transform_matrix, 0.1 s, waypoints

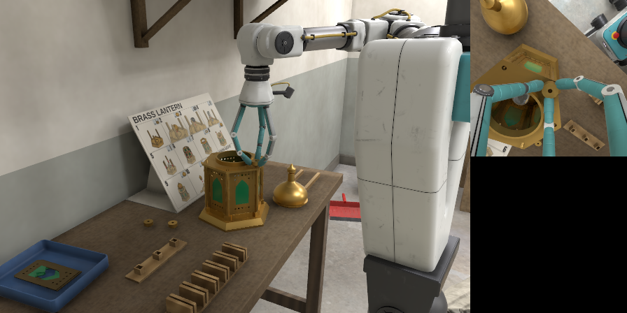R 441 -245 178, 0 0 -100, -32 95 0, 18, tips 0 -14 199, 15 9 199, -13 8 199. Base. Camera -82 499 511, 59 -74 -33, -79 -62 -1
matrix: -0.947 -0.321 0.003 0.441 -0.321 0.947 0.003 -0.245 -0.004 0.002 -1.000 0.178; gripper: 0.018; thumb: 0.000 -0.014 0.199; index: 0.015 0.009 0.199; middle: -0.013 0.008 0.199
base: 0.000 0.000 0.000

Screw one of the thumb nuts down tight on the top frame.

matrix: -0.705 0.709 0.001 0.438 0.709 0.705 0.000 -0.244 0.000 0.001 -1.000 0.178; gripper: 0.004; thumb: 0.001 -0.004 0.196; index: -0.003 -0.001 0.192; middle: 0.002 0.002 0.193
base: 0.000 -0.001 0.001
